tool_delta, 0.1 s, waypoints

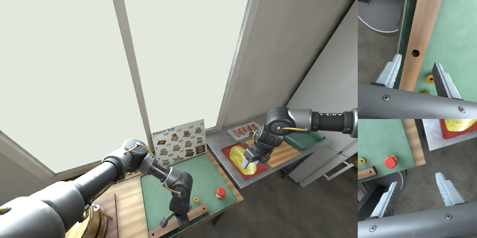R 359 551 331, 1 100 1, 95 -1 32, 63. L 4 775 169, 0 100 -1, -38 1 92, 55. Base. Camera 862, 0 62 79, 100 0 0

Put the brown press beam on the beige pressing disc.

R500499500501500499500 L500498515500500501500
